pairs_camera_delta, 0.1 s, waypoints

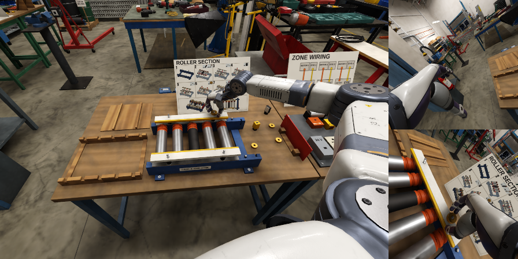R 95 -83 792, 1 69 72, -66 -54 52, 39, tips 15 20 125, 23 74 125, 6 74 125, -10 40 66, -22 39 59. L -530 50 181, -19 35 92, 41 88 -25, 96, tips 15 12 123, 21 -106 124, 4 -106 125, -13 -107 122, -28 -104 102. Base. Camera 650, 0 -69 -72

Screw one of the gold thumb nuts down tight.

R: position x=+0 y=-2 z=+1 rotation rx=-0.1 ry=-18.3 rz=-18.3 grip=+1 thumb thumb_x=+0 thumb_y=+0 thumb_z=+0 index index_x=+0 index_y=+0 index_z=+0 middle middle_x=+0 middle_y=+0 middle_z=+0 ring ring_x=+0 ring_y=+0 ring_z=+0 little little_x=+0 little_y=+1 little_z=+0 | L: position x=+0 y=+0 z=+0 rotation rx=-0.2 ry=+0.0 rz=+0.0 | base forward=+0 left=+1 turn_left=+0.0
